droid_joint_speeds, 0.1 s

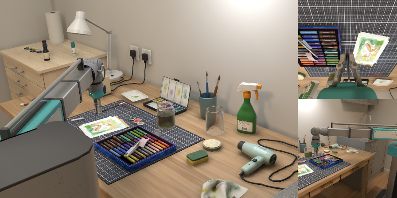R joints 47 155 146 0 -90 40, 586 -569 148, 0 0 -100, 100 5 0, 6. Torso joints 603. Camera -814 168 826, 75 -54 -38, -61 -79 -7

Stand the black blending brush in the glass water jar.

[0.03, 0.014, 0.014, 0.05, -0.12, 0.06, 1.00, -0.001]
